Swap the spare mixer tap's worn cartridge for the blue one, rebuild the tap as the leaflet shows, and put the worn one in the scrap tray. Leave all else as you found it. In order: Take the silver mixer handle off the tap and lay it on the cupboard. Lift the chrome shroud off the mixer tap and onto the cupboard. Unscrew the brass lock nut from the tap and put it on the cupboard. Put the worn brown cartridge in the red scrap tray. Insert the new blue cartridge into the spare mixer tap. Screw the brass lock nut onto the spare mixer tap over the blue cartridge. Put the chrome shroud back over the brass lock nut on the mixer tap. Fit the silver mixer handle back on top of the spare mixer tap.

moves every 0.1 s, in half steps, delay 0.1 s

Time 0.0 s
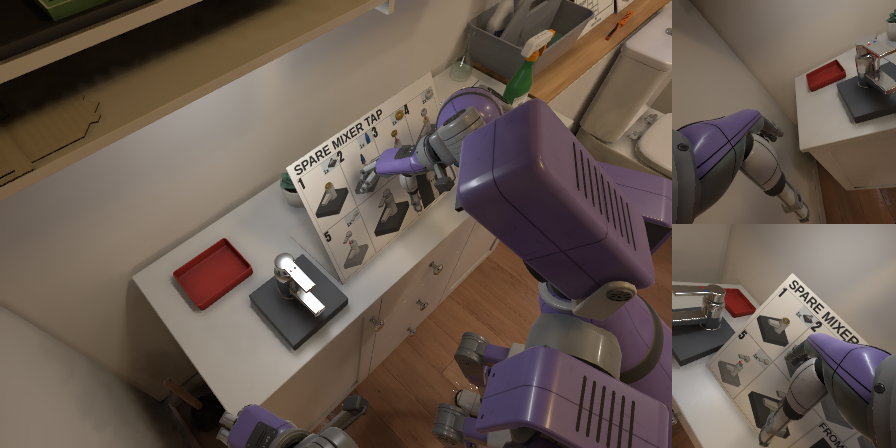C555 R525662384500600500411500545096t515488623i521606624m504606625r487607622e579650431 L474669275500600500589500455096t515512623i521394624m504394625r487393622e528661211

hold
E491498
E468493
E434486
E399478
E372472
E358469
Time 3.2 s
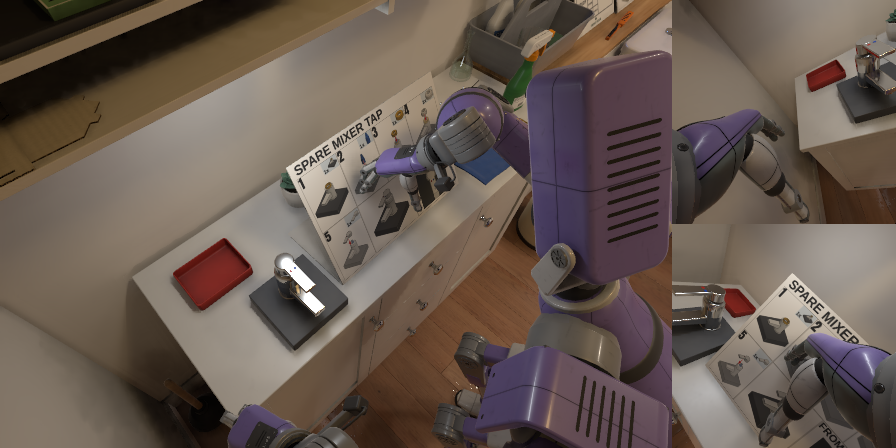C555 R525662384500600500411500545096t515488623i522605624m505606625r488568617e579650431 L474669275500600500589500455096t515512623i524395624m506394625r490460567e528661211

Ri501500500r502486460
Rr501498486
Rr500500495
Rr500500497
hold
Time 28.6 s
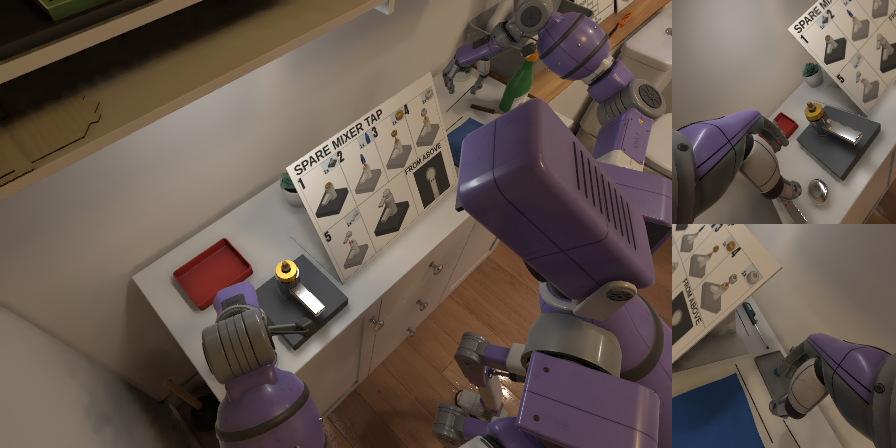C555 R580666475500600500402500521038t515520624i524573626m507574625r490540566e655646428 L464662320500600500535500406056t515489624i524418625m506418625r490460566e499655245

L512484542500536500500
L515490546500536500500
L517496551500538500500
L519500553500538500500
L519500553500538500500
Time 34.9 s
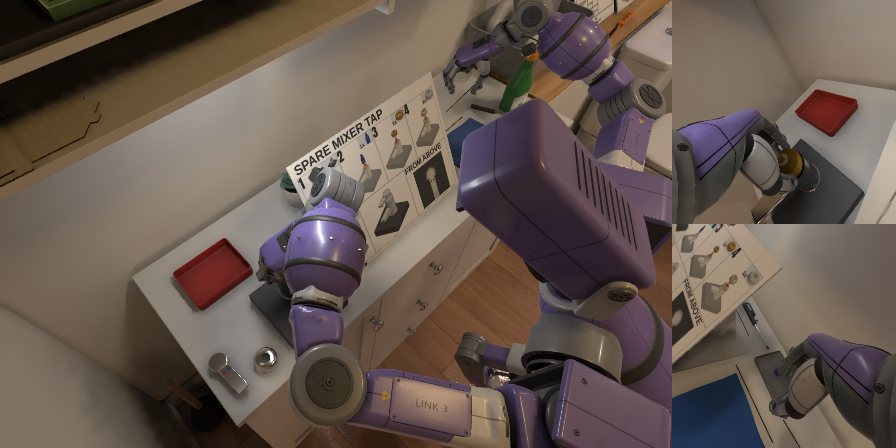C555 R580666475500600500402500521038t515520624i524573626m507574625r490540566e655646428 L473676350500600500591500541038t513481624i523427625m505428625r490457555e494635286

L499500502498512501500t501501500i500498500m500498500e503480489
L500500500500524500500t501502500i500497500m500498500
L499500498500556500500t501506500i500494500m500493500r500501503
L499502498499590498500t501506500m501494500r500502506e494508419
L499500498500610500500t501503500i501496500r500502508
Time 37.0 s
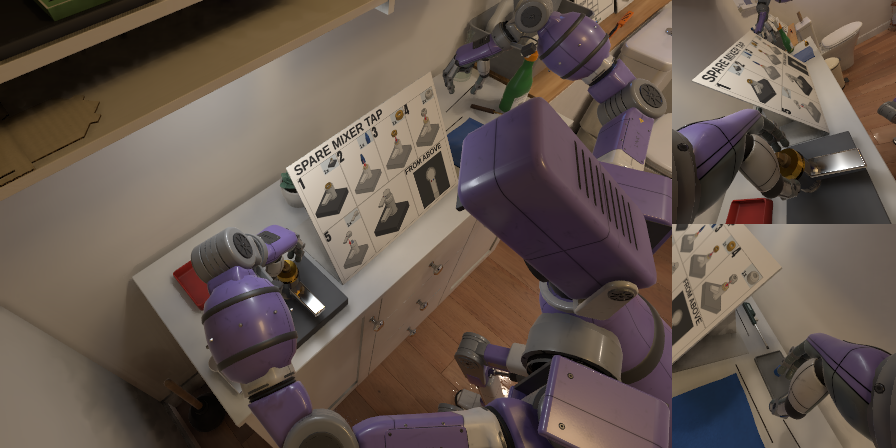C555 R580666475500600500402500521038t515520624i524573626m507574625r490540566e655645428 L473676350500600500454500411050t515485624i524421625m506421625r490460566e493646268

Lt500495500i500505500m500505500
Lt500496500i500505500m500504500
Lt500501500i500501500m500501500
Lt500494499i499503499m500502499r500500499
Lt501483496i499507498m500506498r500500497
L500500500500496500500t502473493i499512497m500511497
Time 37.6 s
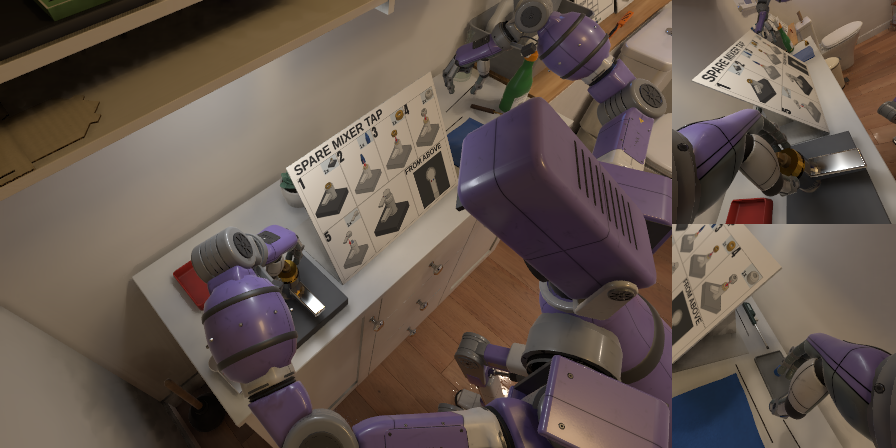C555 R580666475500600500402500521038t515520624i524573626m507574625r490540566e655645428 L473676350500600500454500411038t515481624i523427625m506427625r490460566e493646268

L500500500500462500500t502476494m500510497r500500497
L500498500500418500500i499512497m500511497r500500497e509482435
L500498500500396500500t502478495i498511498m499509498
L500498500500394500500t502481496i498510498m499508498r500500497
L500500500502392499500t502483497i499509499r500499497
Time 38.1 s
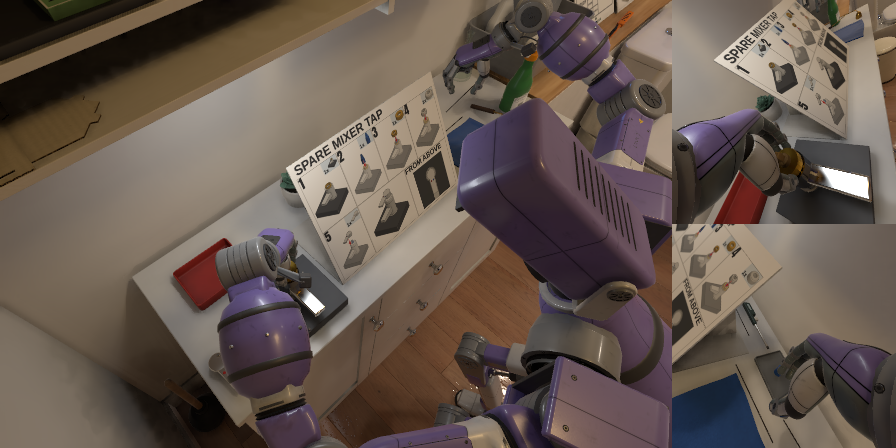C555 R580666475500600500402500521038t515520624i524573626m507574625r490540566e655646428 L473676350500600499508499400036t515479624i524429625m506429625r490460561e495642257

L501500502502394499500t502485497i499507499m500506498
L501500502502392499500t502488498i499506499m500505499r500499498e500466523
L501500502500388500500t502490498i499505499m500504499r500499498
L501500502500382500500t502491498i499504499
L499500502500382500500m500503499r500499499e497468592
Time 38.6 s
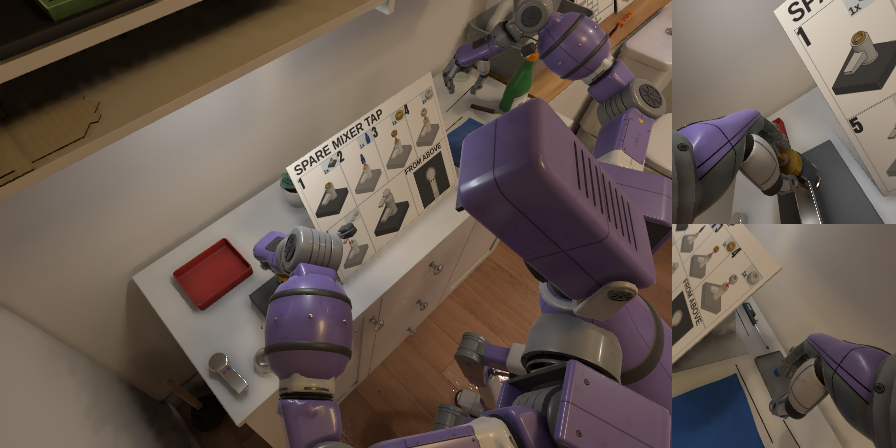C555 R580666475500600500402500521038t515520624i524573626m507574625r490540566e655645428 L473675350500600500587500450037t514480624i524429625m506428625r490458557e494634264

L499500502498382501500r500499499
L501500502498382499500t503487498i500504499m500504499e514454608
L501500502498402501500t504484497i500506499m500505499e521448590
L500498500498446501500t504483497m500507498
L500500500i499507499
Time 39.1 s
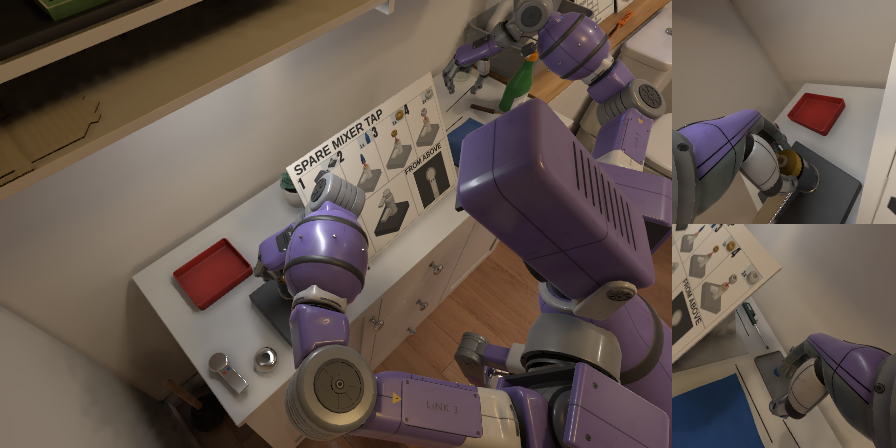C555 R580666475500600500402500521038t515520624i524573626m507574625r490540566e655645428 L473675350499600500592500540036t514480624i524429625m506428625r490457556e497625285

Lt504484497
Lt503486498i499506499
Lt502492499i500503499m500504499
Lt500499500i500501500m500501500
L498500501500502500500t500501500i500499500m500499500
L501500502500504500500t500501500i500498500m500498500
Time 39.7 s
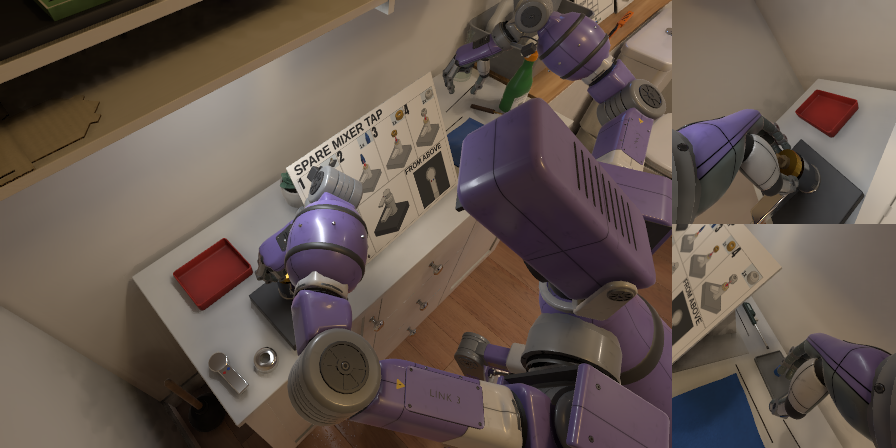C555 R580666475500600500402500521038t515520624i524573626m507574625r490540566e655645428 L473675350500600500591500542038t514482624i524429625m506428625r490457556e497625285

L500500500500508500500t500501500i500497500m500497500
L500500500499514498500t500502500i500497500m500497500
L500500500499536498500t501505500i500493500m500495500r500501503
L500502500500572500500m500495500r500501505e494502435
L499502498500598500500t501502500r500501505
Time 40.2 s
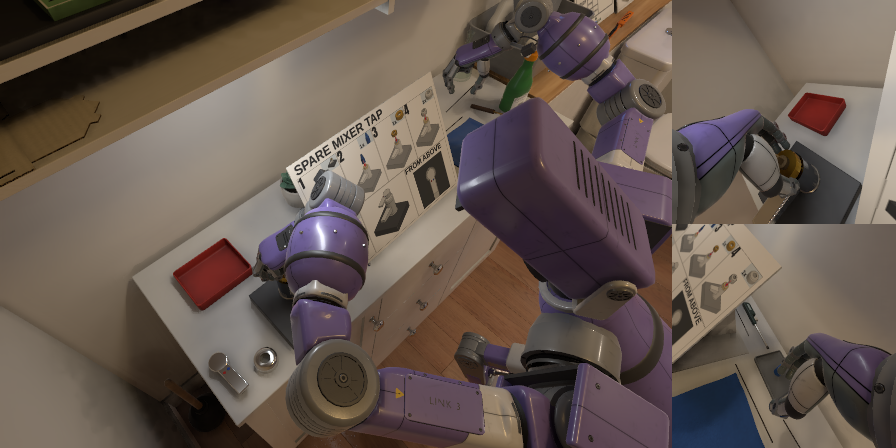C555 R580666475500600500402500521038t515520624i524573626m507574625r490540566e655646428 L473675351500600500599500515049t515486624i524422625m506422625r490458558e496625278

L499500498500608500500r500501506e498516403
L500500500500614500500r500501505
L500500500502612499500r500501504
L499500498502610499500e502538435
L499500498502606499500
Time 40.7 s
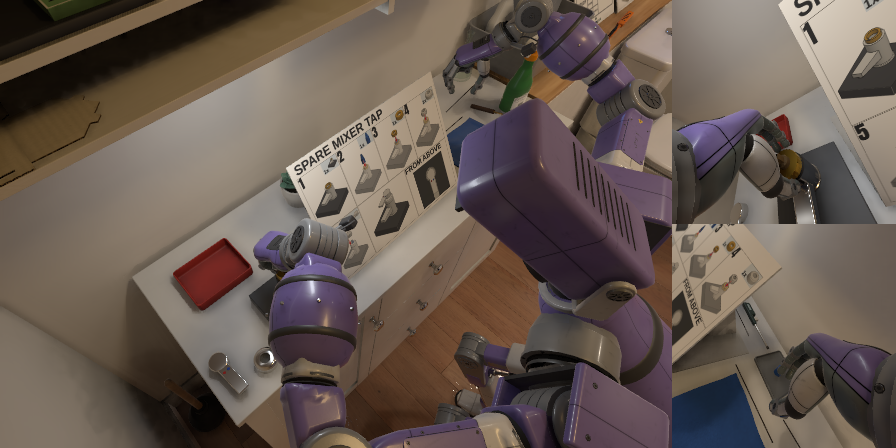C555 R580666475500600500402500521038t515520624i524573626m507574625r490540566e655646428 L473676350500600499568499427051t515486624i524421625m506420625r490460565e496632257

L498500501501604498500
L498500501501602498500
L498500501501604498500
L500500500502606499500e485526556
L501500502502604499500
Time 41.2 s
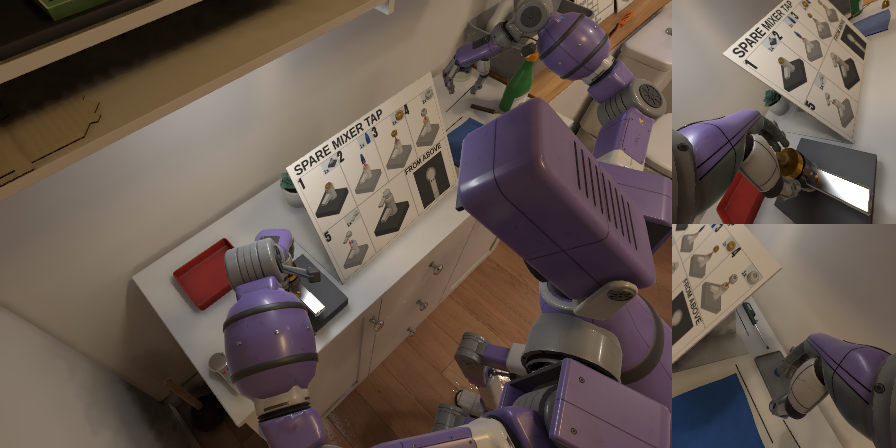C555 R580666475500600500402500521038t515520624i524573626m507574625r490540566e655645428 L472675350500600500483500402051t515486624i524421625m506420625r490460566e494641261

L501500502502568499500
hold
hold
hold
Lt500497500i500503500m500502500
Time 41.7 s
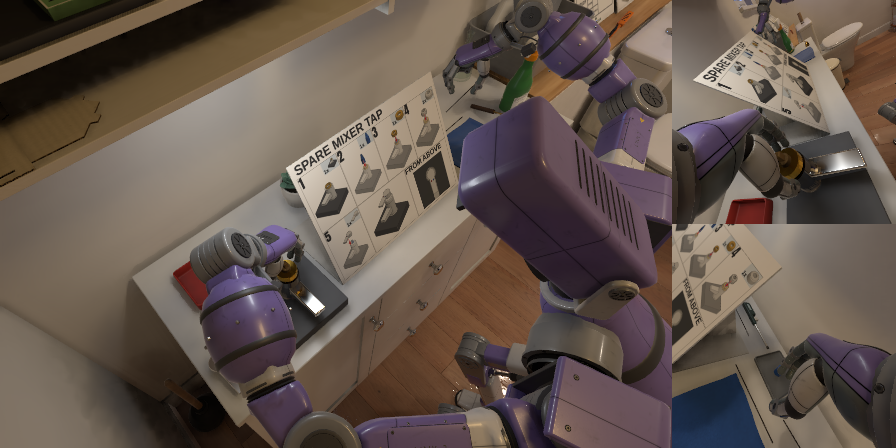C555 R580666475500600500402500521038t515520624i524573626m507574625r490540566e655645428 L473675350500600501454501411051t515486624i524421625m506420625r490460566e493643268

Lt500495500i500505500m500504500
Lt500495500m500504500
Lt500496500i500505500m500504500
Lt500496500i500504500m500504500
Lt500499500i499500500m500500501
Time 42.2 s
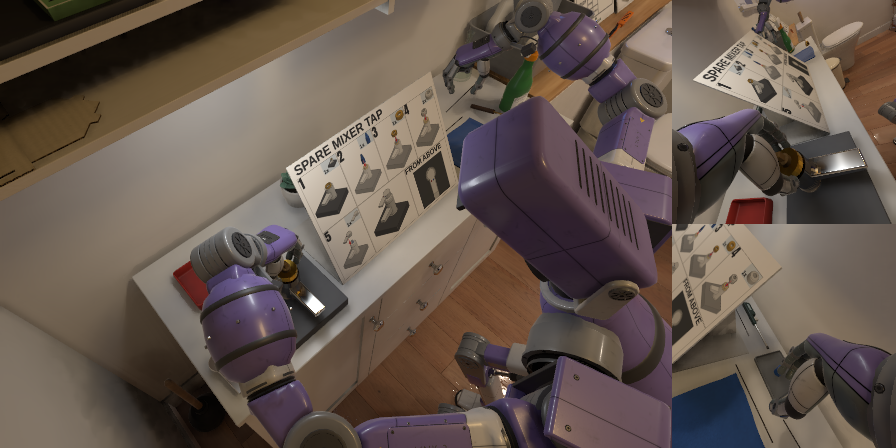C555 R580666475500600500402500521038t515520624i524573626m507574625r490540566e655645428 L473675350500600500455500411039t515481625i524427625m506427625r490460566e493643268

Lt501487498i499506499m500505499r500500499
Lt502474493i499512497m500510496r500500497
L500500500500492500500t502471491i499515496m499512495
L500498500498454501500t502476493i499513497m500509497r500500497
L500498500498414501500t502478494i498513497m500509498r500500497e511474437
L500498500501394502500t503480495i498511498m500507499
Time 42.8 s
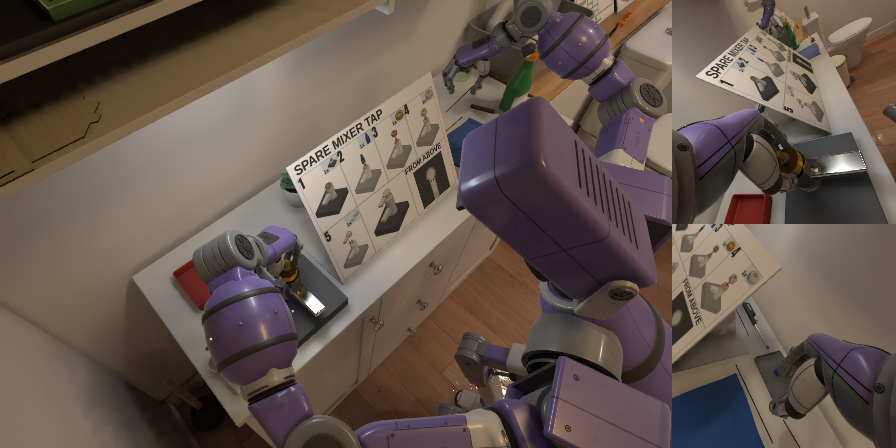C555 R579666475500600500402500521038t515520624i524573626m507574625r490540566e655645428 L472676350500600499473499404034t514478624i524428625m506429624r490460562e494641261

L501498502502394501500t503484497i498509499m500505500r500500497
L501498502502398499500t502487497i499507499m500504499r500499497
L501500502502396499500t502490498i499506499m500502499
L501500502500394500500t502492499i499504500m500501500r500499498e499474527
L499500502500388500500t503493499i499503499m500500501r500499499
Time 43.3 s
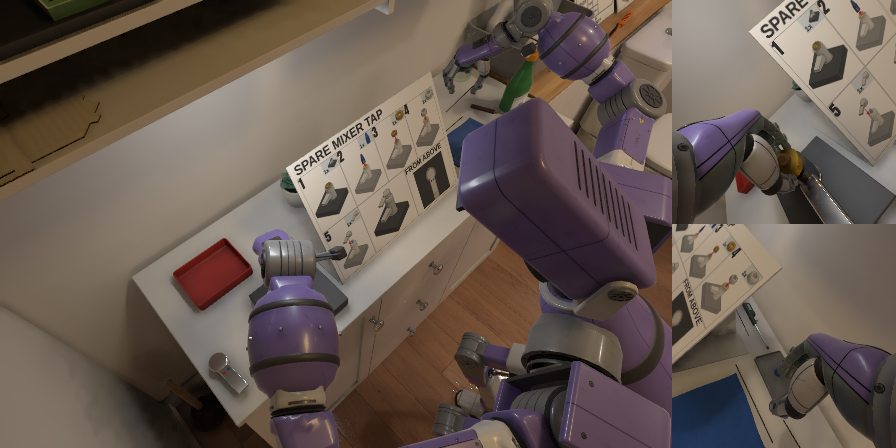C555 R580666475500600500402500521038t515520624i524573626m507574625r490540566e655645428 L473675350500600500561500420036t513479624i524428625m506429624r490459558e496632257

L499500502500384500500
L499500502500382500500t504492499i500503499
L499500502498380501500m500500499r500500501e504464605
L499500502498380501500t505491499m500501499
L499500502498402501500t505490499r500499500e512482594
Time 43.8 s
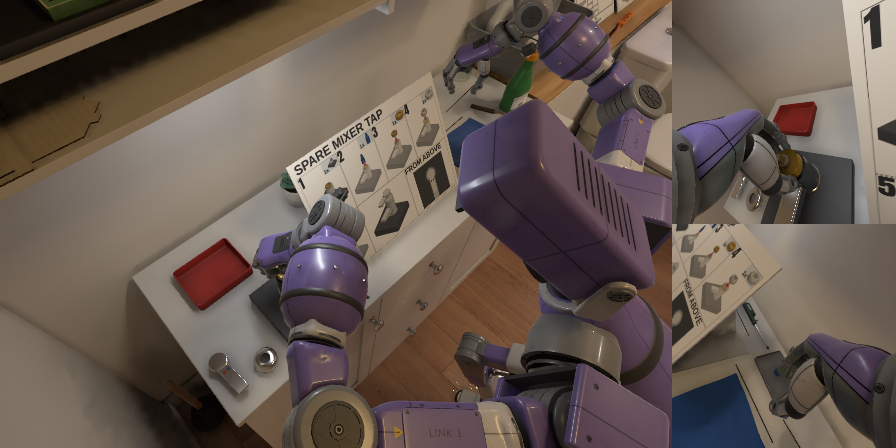C555 R580666475500600500402500521038t515520624i524573626m507574625r490540566e655646428 L473675350500600501598500519037t513481624i524429625m506428625r490458558e496626279

L499500502498444501500t506487498i499504500m500502500r500499499
hold
Lm500503499r500500499
Lt505489498
L498500501500500500500i500503499m500502499
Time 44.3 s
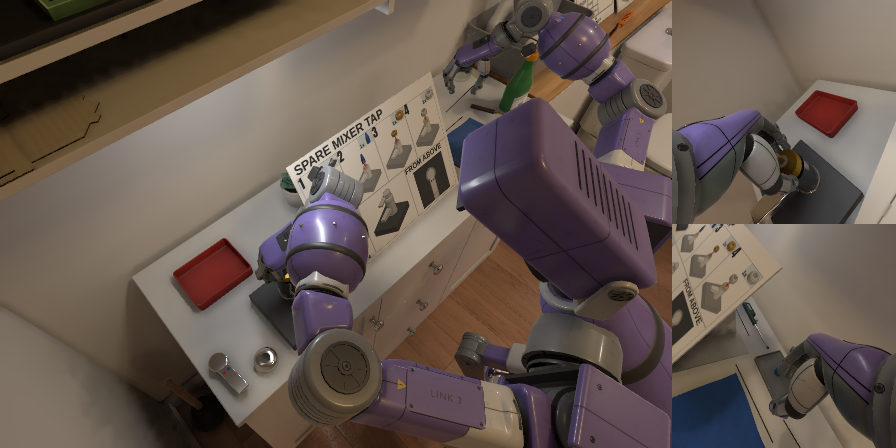C555 R580666475500600500402500521038t515520624i524573626m507574625r490540566e655645428 L473675350499600501591500542037t515480625i523429625m506428625r490457556e497625285

hold
hold
hold
Lt502493499i500502500m500501500
L499500502497500497500t501498500i500501500
L499500502497502497500t500501500i500499500m500499500
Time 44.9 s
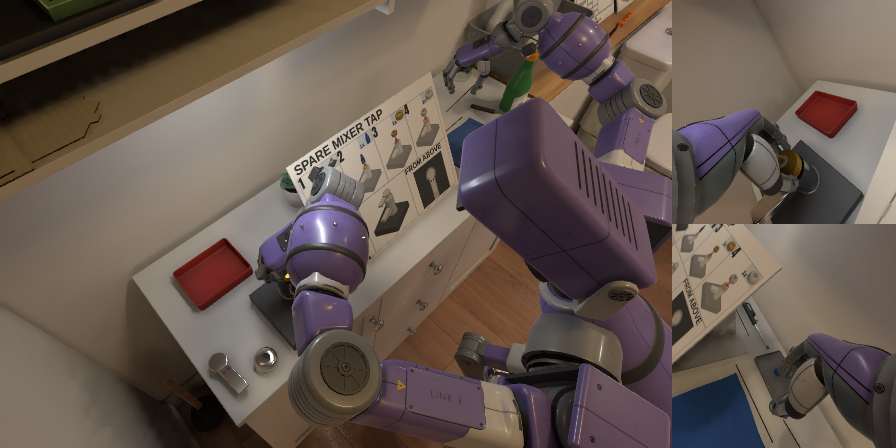C555 R580666475500600500402500521038t515520624i524573626m507574625r490540566e655645428 L473675350499600501591501542038t514481625i524428625m506428625r490457556e497624285

L500502500498504499500t500501500i500498500m500498500
L500502500499512498500t501502500i500497500m500498500
L500500500499524498500t501502500i500497500m500497500
L500500500500556500500t501505500i500494500m500494500r500501502
L499500498500590500500t500504500r500501505e494506419
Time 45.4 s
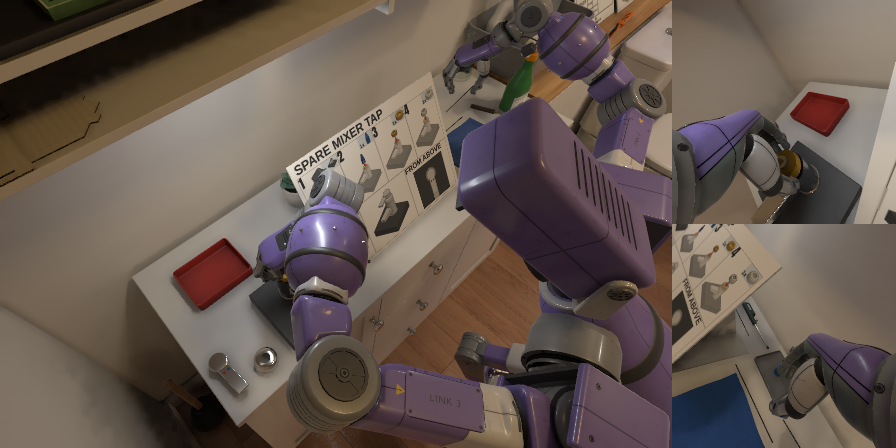C555 R580666475500600500402500521038t515520624i524573626m507574625r490540566e655645428 L472675351500600500597500523045t515484625i524424625m506424625r490457557e496625280

L501500498500608500500t500502500r500501505
L501500498500610500500r500501506
L500502500499612498500i500499500r500501505e501532415
L498500501501612498500r500501504
L499498498502610499500
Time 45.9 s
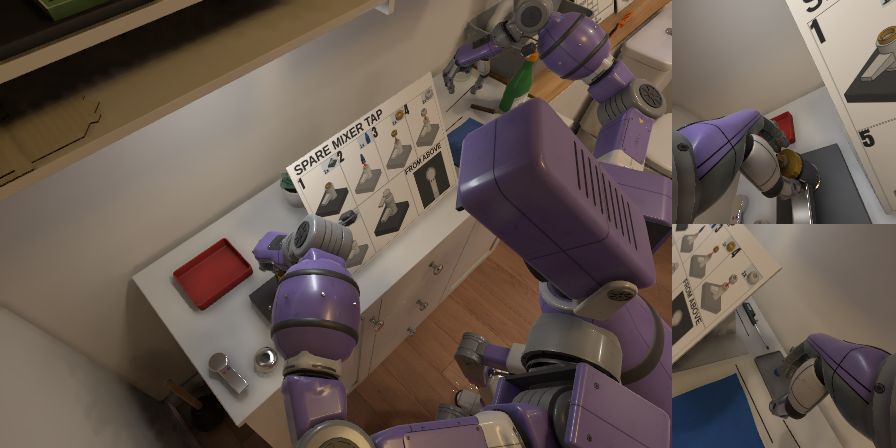C555 R580666475500600500402500521038t515520624i524573626m507574625r490540566e655645428 L473675350500600499573499432051t515486625i524421625m506420625r490459565e496631259

L499500498502604499500
L498500501502602499500
L498500501501602498500e491528519
L498502501499604498500
L500500500500606500500
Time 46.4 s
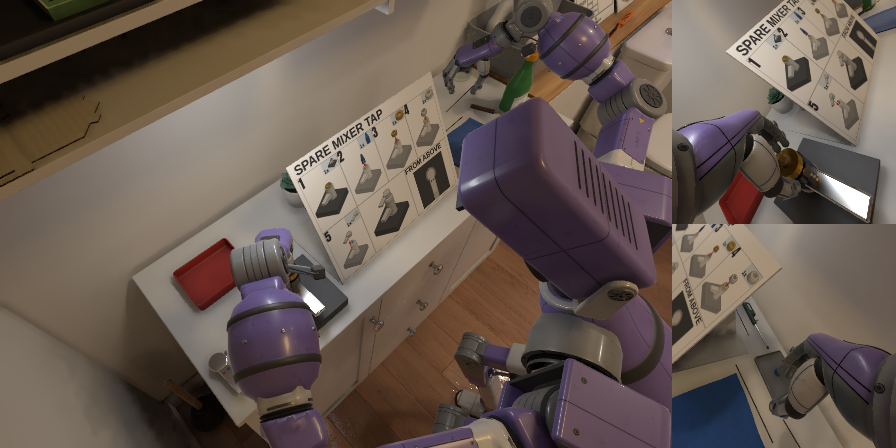C555 R580666475500600500402500521038t515520624i524573626m507574625r490540566e655645428 L472675350500600499491499400051t515486625i524420625m506420625r490460566e494639260

L501500502502584499500
L501500502501542498500
hold
hold
Lt500499500
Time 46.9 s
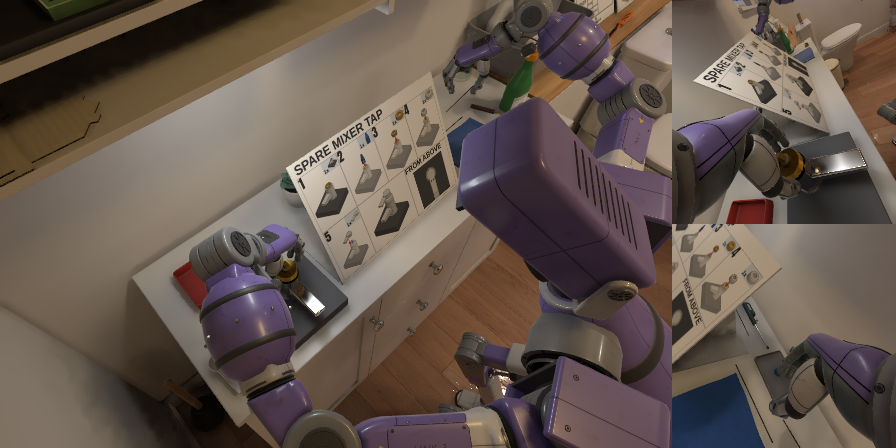C555 R580666475500600500402500521038t515520624i524573626m507574625r490540566e655645428 L473675350501600500454501411051t515486625i524420625m506420625r490460566e493643268

Lt500495500i500505500m500505500
hold
Lt500495500i500505500m500505500
Lt500495500i500505500m500505500
Lt500499500i500501500m501500500
Lt501491498i499503499m500503499r500500499
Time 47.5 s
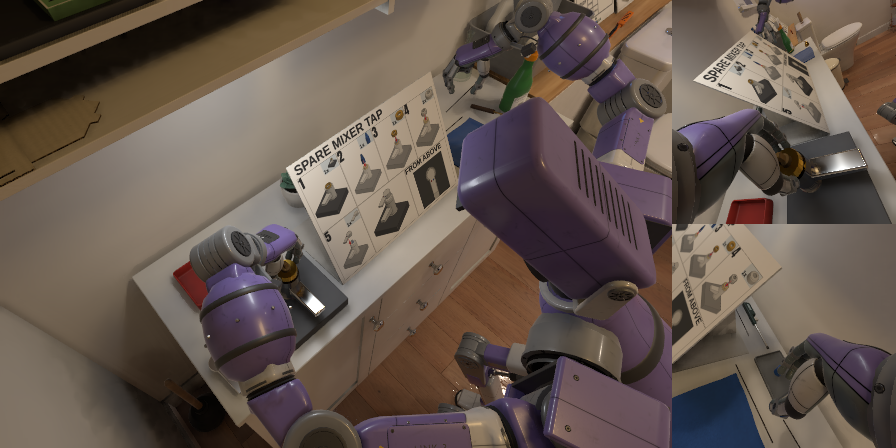C555 R580666475500600500402500521038t515520624i524573626m507574625r490540566e655645428 L473675350500600500454500411039t515481625i524427625m506427625r490460566e493642268

Lt501481496i499507499m500507498r500500497
Lt501480496i499508499
L500500500500470500500t502482496i499509499m500507498r500500497
L500500500498426501500t502480495i499511498m500509498r500500497e511480437
L502500499501398502500t502483496i499509498m500507498
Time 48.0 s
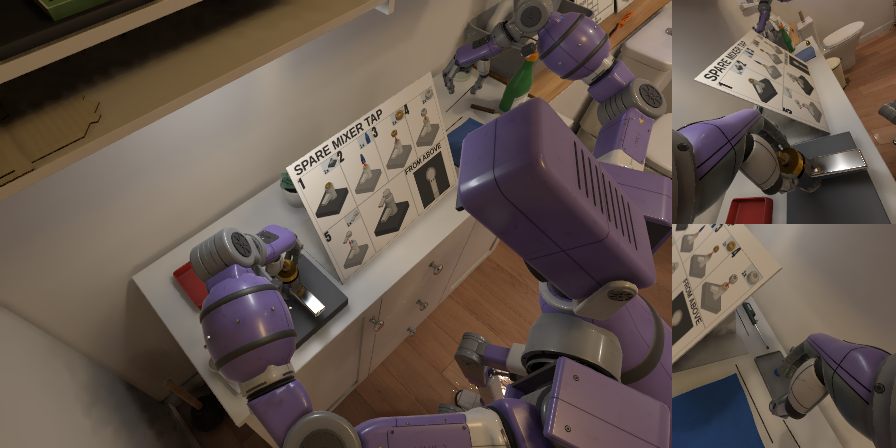C555 R579666475500600500402500521038t515520624i524573626m507574625r490540566e655645428 L472675350500600500466500406035t515479624i524428625m506429625r490459562e494641263

L502500499501392502500t501486497i499507499m500506499r500500497
L502500501502396499500t502489498i499505499m500504499r500499497
L501500502502398499500t502490498
L501500502500398500500t503491498i500504499m500503499r500499498
L501500502500390500500t503491499r500499498e495478543
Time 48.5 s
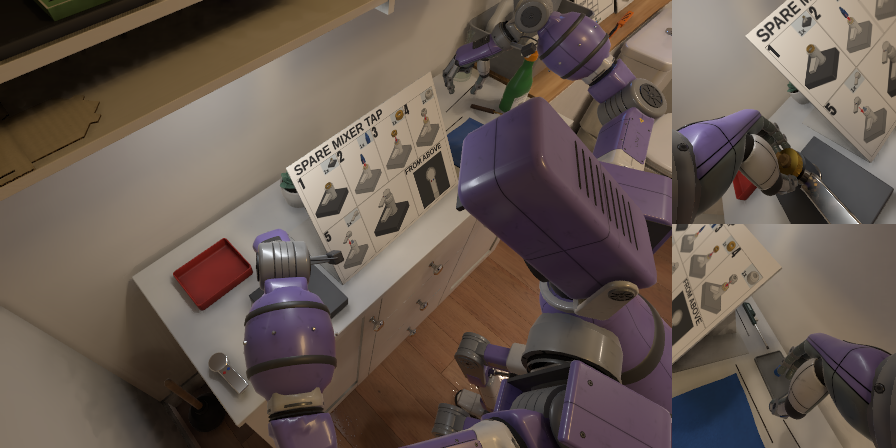C555 R580666475500600500402500521038t515520624i524573626m507574625r490540566e655645428 L473675350500600500554500416036t514480624i523428625m507429625r490459558e496633256

L501500502500384500500i500503500
L499500502500384500500t504488498i499504499r500499499e495472587
L499500504498384501500e503462605
L499500504498382501500t504488498e509466612
L499500504498388501500i500503500
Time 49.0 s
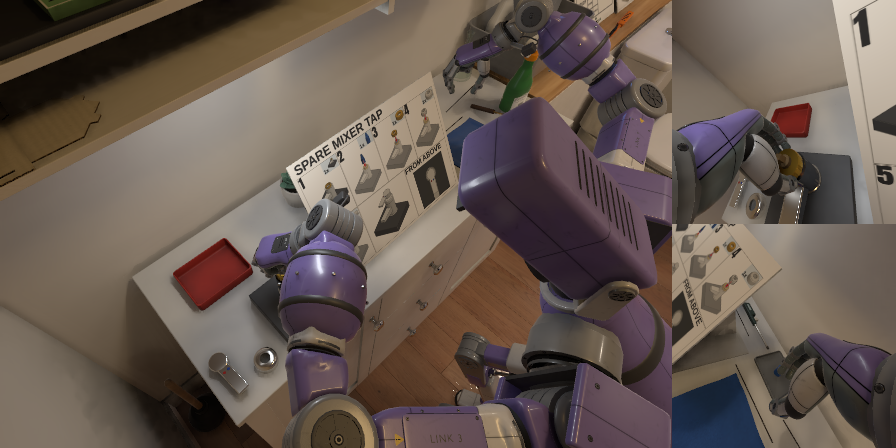C555 R580666475500600500402500521038t515520624i524573626m507574625r490540566e655645428 L473675350500600501600500502036t513480624i523429625m507429624r490457556e496626277

L499500504498428501500
Lt507487498i500504500m499504499
L499500502498494501500
Lt507488498m500504499
Lt506489498i499503499m500503499
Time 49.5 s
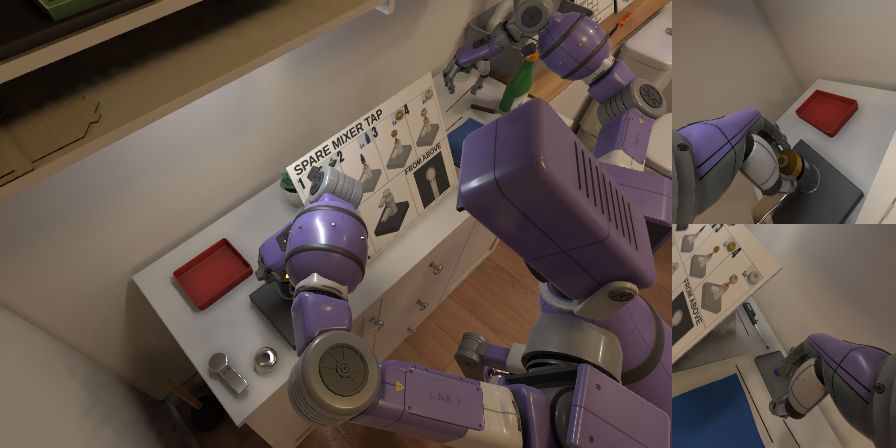C555 R580666475500600500402500521038t515520624i524573626m507574625r490540566e655645428 L473675350500600501590500543036t514480624i524429625m506429625r490457556e497625285

L498500501500500500500t506490498
Lt506490499
L499500502m500502500
hold
Lt504491499
Lt502497500i500501500m500501500
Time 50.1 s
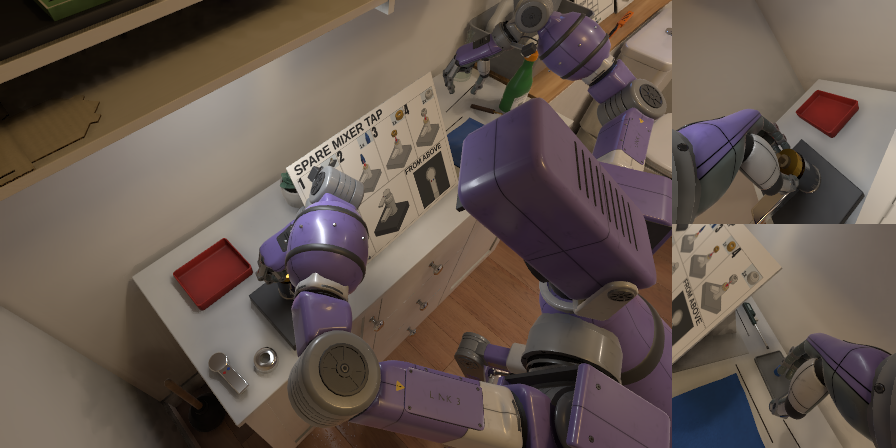C555 R580666475500600500402500521038t515520624i524573626m507574625r490540566e655645428 L473675350499600501590500543037t515480625i523428625m505429625r490457556e497625285

L497500503498502499500t500501500i500499500m500500499
L497500503498504499500t500501500m500499500
L499502502499504498500t501502500i500498500m500498500
L500502500500510500500t501502500i500497500m500497500
L500500500500520500500t501504500i500495500m500495500
L500500500500550500500i500495500m500494500r500502505
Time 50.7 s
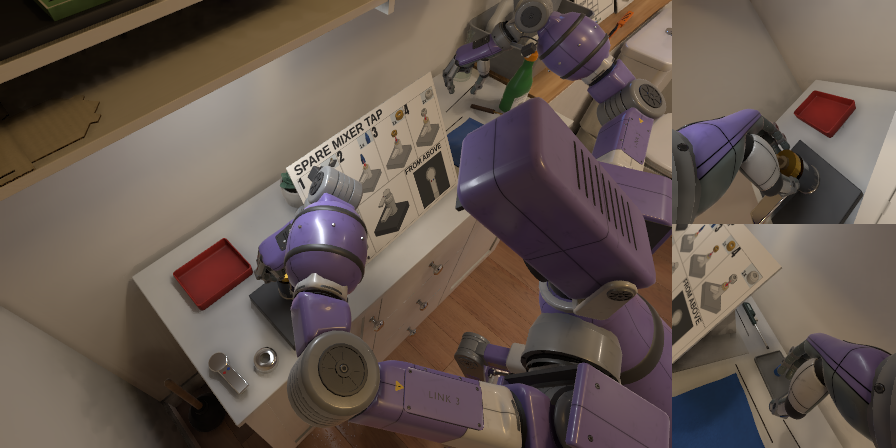C555 R580666475500600500402500521038t515520624i524573626m507574625r490540566e655645428 L472675350499600500593500537043t515484625i523425625m505426625r490457556e496626284

L500500500499584498500m501495500r500501505e493506425
L499500498499606498500i501498500r500501505
L501498498500612500500r500501505e498522405
L502500499500614500500r500501505
L500500500502614499500i500499500
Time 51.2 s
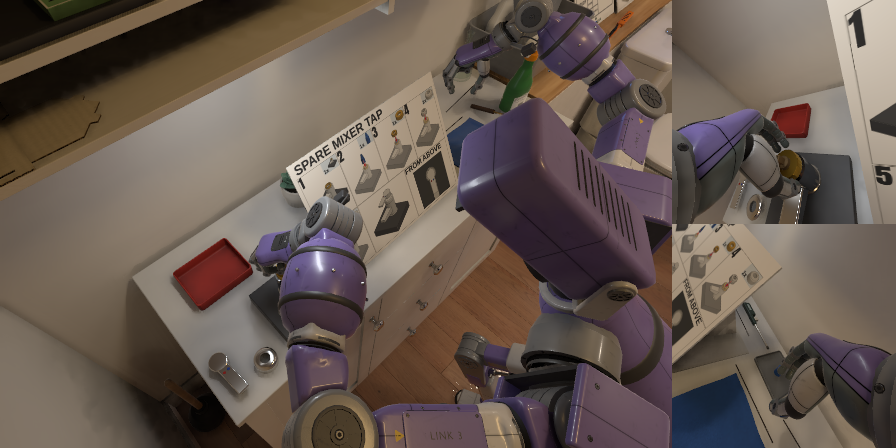C555 R580666475500600500402500521038t515520624i524573626m507574625r490540566e655645428 L473675350500600499592500461051t515487625i524421625m506420625r490459563e496630263

L498500499502610499500e503536445
L498500499502606499500
L500500500502604499500
L498498501501602498500
L498500501501604498500
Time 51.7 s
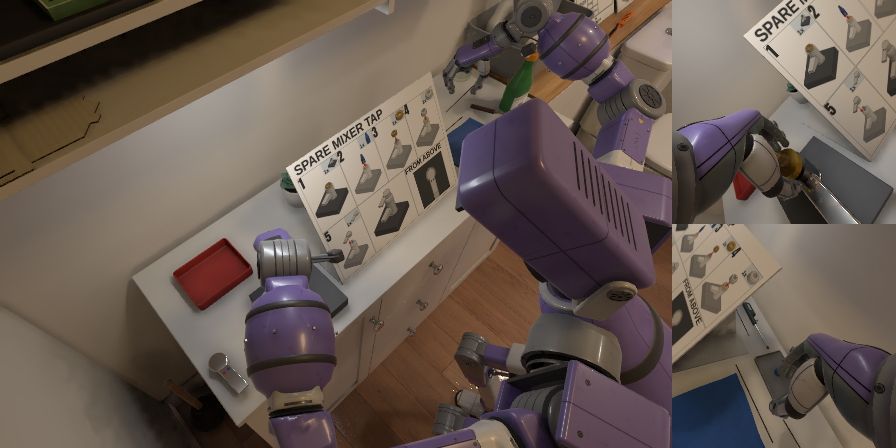C555 R580666475500600500402500521038t515520624i524573626m507574625r490540566e655646428 L473675350499600499521499402051t515487625i524420625m506420625r490460566e495639257

L500500500502608499500e485522564
L501500502502592499500
L501498502502552499500
L500502500500516500500
hold
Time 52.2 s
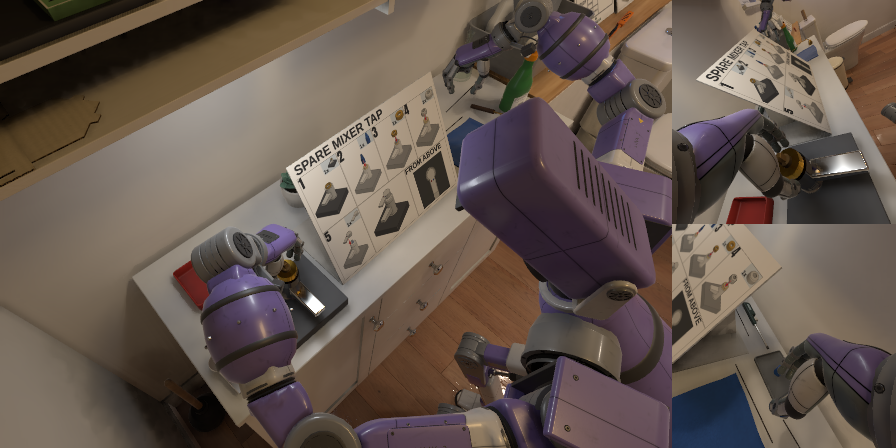C555 R579666475500600500402500521038t515520624i524573626m507574625r490540566e655645428 L473675350500600501454501411051t515487625i524420625m506420625r490460566e493643268

L500500500
Lt500495499i500505500m500504500
hold
Lt500495500i500505500m500504500
Lt500496500i500505500m500504500
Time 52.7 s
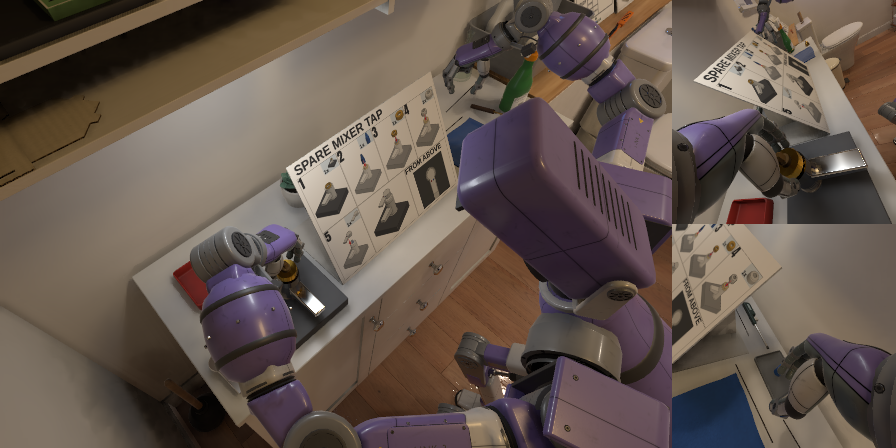C555 R580666475500600500402500521038t515520624i524573626m507574625r490540566e655645428 L473675350500600500454500411044t515483624i524424625m506424625r490460566e493643268

Lm500504500
Lt500501500i500499500m500499500
Lt501489498i499504499m500503499r500500499
Lt502477495i499510498m500509498r500500497
Lt503470491i499515497m499513496
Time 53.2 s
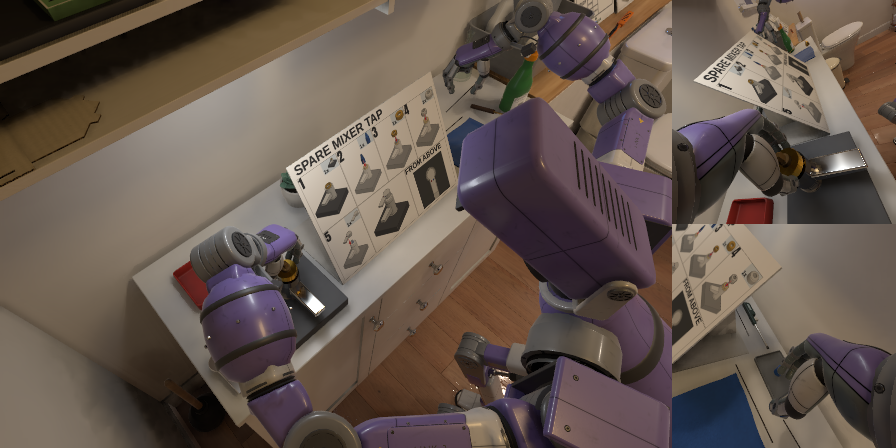C555 R580666475500600500402500521038t515520624i524573626m507574625r490540566e655645428 L472675350500600500454500411037t515479624i523427625m506428624r490459565e493643268

Lt502473493i499514497m499511497r500500497
L500500500500480500500t502475494r500500497
L500500500498436501500t502479495i498512498m500509498
L502498499498402501500t502486497i499507499m501505499r500500497e513472434
L502500501500394500500t502490498i499506499m501502499r500499497
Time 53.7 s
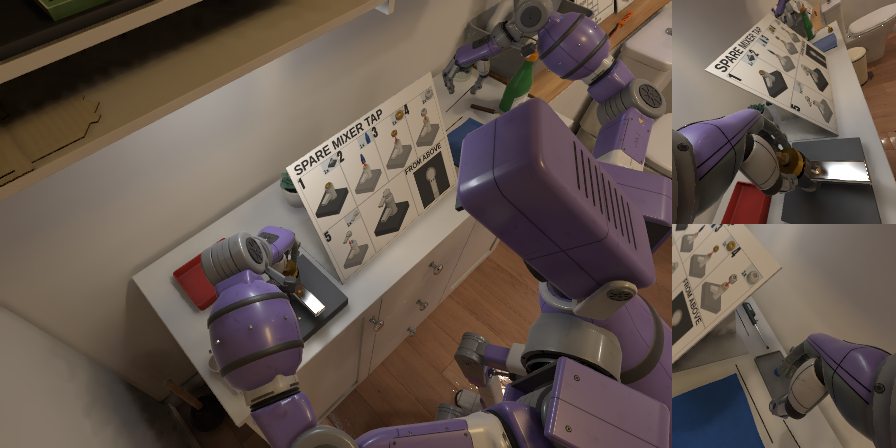C555 R580666475500600500402500521038t515520624i524573626m507574625r490540566e655645428 L472675350500600499490499401035t514479624i524428625m506429625r490459560e494640260

L501500502502394499500t503491498i499505499m501502499
L501500502502396499500t503492499m500502500r500499497
L501500502502398499500t503491499m500502500r500499498e507458509
L501500502500392500500t504488498m500503499
L501500502498386501500t504487498m500503499r500499499
